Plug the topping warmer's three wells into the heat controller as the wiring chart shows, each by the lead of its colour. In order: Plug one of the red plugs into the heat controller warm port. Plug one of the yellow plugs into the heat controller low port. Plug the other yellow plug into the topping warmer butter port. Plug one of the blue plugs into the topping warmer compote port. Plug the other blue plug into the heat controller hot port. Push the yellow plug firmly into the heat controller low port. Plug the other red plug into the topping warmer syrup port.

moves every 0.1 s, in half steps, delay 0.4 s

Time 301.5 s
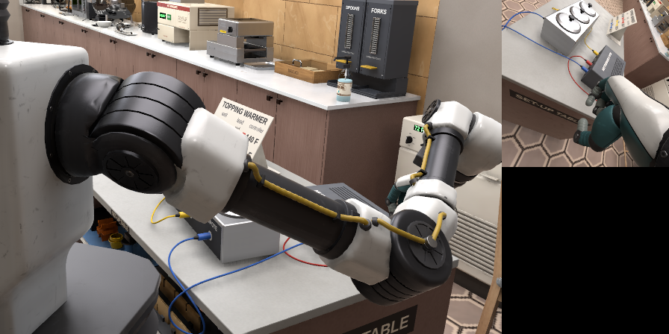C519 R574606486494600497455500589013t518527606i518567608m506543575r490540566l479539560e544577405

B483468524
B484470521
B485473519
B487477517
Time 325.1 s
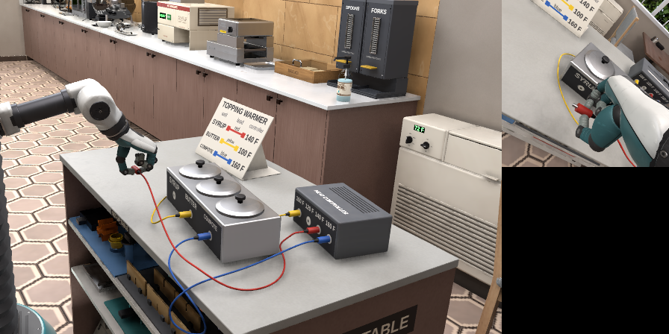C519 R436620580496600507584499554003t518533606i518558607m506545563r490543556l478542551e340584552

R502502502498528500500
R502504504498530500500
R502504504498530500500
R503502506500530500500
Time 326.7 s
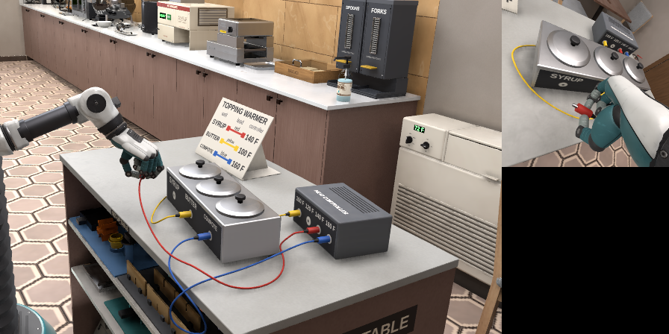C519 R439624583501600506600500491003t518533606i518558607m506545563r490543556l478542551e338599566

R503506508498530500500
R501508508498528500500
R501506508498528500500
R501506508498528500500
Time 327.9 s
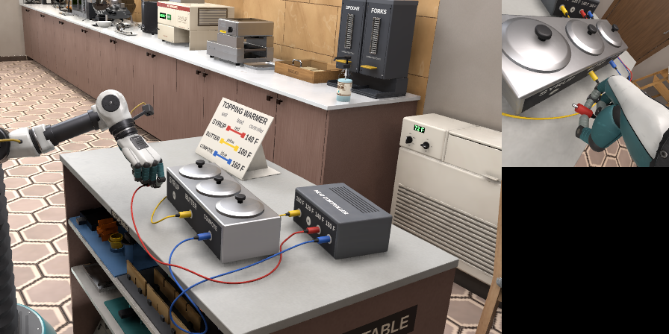C519 R442631587503600504576500435003t518533606i518558607m506545563r490543556l478542551e344607592

R505512512500530500500
R503512512500530500500
R501512510498528500500
R501512508498526500500t501504497i501495498r500501499
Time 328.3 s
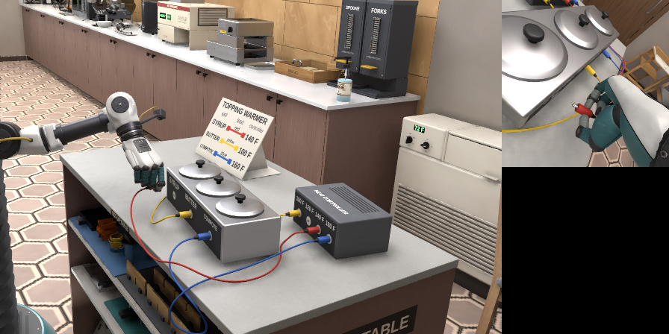C519 R443634589503600502561500421003t518533606i518558607m506545563r490543556l478542551e348606600

R501512506500520500500
R502512504500512500500
R502512502
R502512502
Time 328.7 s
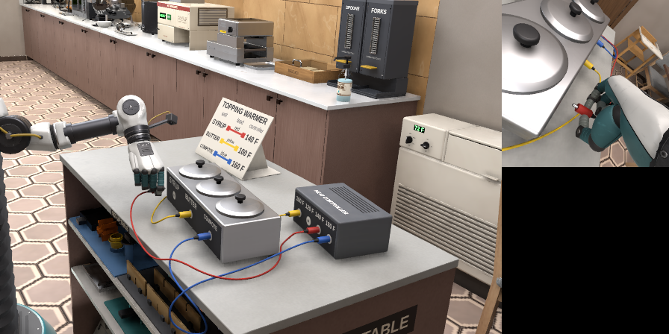C519 R444637590503600501544500410003t518533606i518558607m506545563r490543556l478542551e352604607

R500506502
hold
hold
hold
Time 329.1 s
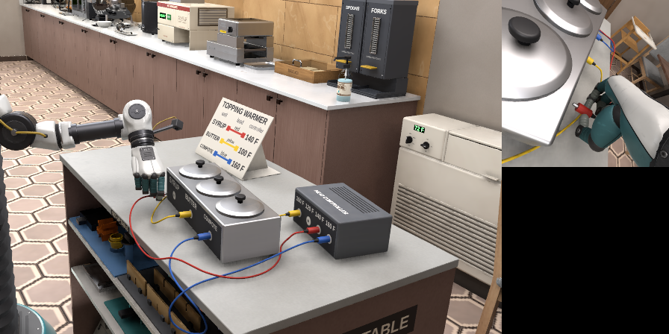C519 R445640591503600501537500407003t518534606i518558608m506545563r490543556l478542551e354602609

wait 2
R500498502
R502498502500498502500
R506498503498498502500
R506498503498498502500
R507496505
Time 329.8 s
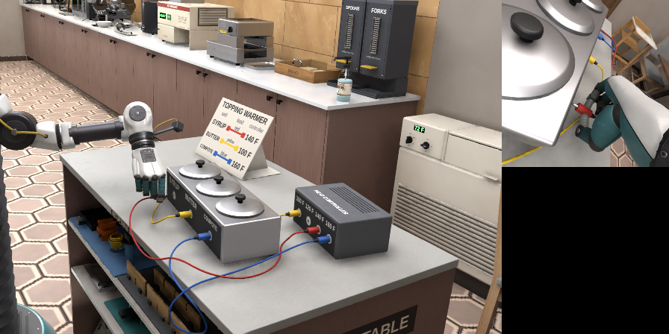C519 R446641591503600501537500407003t518534606i518558608m506545563r490543556l478542551e354602610

R504494504
R504494504
R504496504
hold
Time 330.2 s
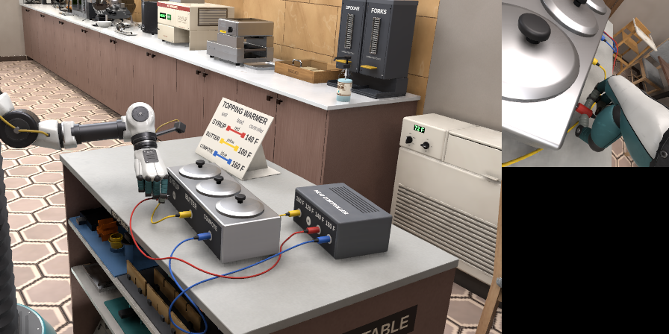C519 R447642591502600500538500407003t518534606i518558608m506545563r490543556l478542551e356601611

hold
hold
R498496500
R500496502t500503499
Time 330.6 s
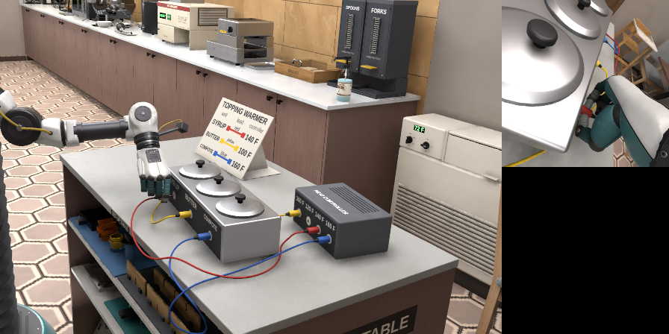C519 R448641592501600500538500407003t518534606i518558608m506545563r490543556l478542551e357599611

R502496502
hold
R500496502
R500496504
hold
R500496504
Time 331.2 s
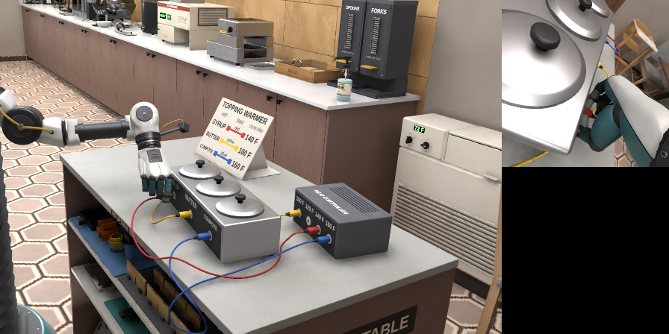C519 R449641592502600501538500407003t518533606i518558608m506545563r490543556l478542551e358599612

hold
hold
hold
R500494502502500498500t501504498i501493496
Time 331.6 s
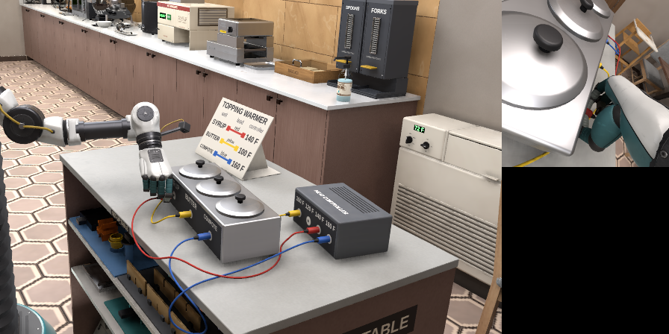C519 R450642592502600501538500407003t518533606i518558608m506545563r490543556l478542551e358598612

R500494504502500496500
R500494504501500494500
R500494504503500492500
R502494504503500492500
R502494504503500492500
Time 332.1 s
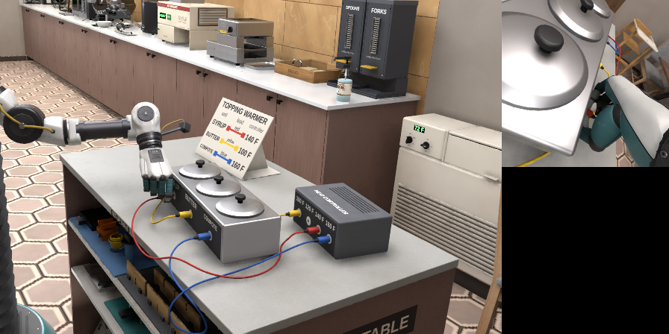C519 R450641592502600501538500407003t518533606i518558608m506545563r490543556l478542551e358598612

R505494506503500492500
R505494506503500492500
R505494506503500494500
R507494505503500494500
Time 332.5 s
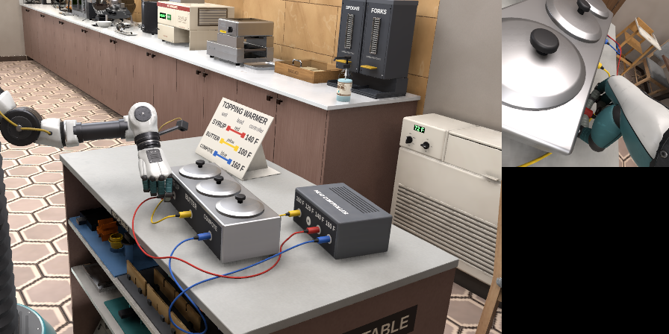C519 R450641593507600503538500407003t518533606i518558608m506545563r490543556l478542551e357600611

R507494505501498494500
R505496506501498494500
hold
R502494504
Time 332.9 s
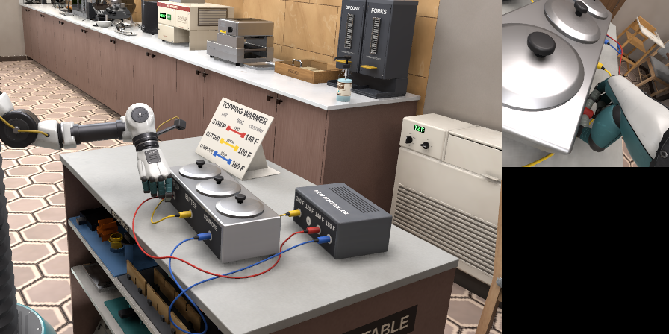C519 R451641593511599505537500407003t517533606i518558608m506545563r490543556l478542551e355601610

hold
hold
R502496504
hold
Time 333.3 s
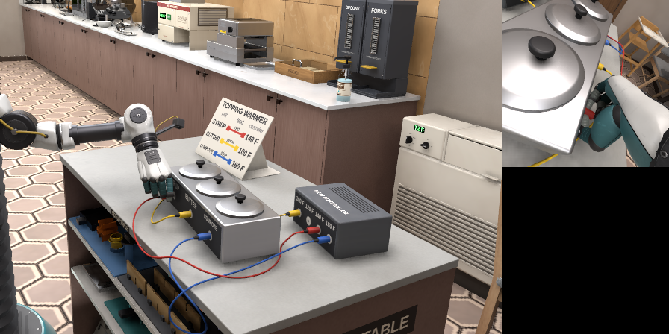C519 R452641593515599506538500407003t517534606i518558607m506545563r490543556l478542551e355602610

R504496504
R506496503
R506496503
R506496503
